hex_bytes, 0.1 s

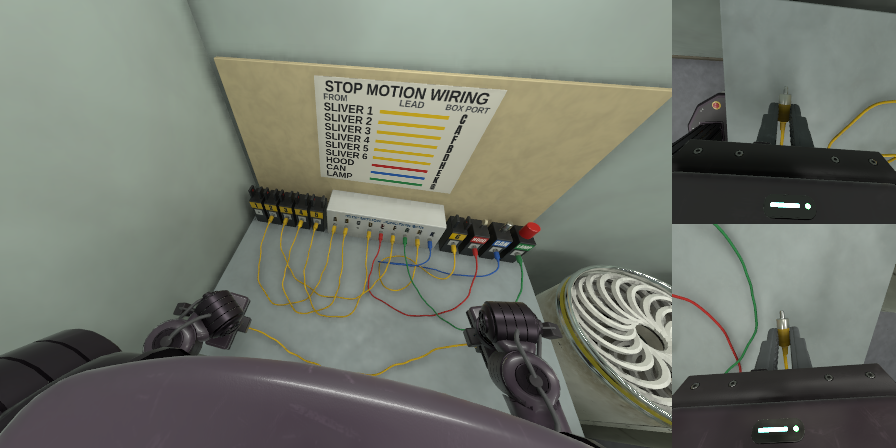R 345 603 105, 26 97 1, 4 0 -100, 13. L -266 632 156, -23 96 14, 23 -9 97, 13. Base. Head 10 52. Camera 678, 0 79 62, 100 0 0

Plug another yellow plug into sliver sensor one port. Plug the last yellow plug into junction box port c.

7A47627BF83080277FFFA80684D7E77D680380CFFA800800800800800
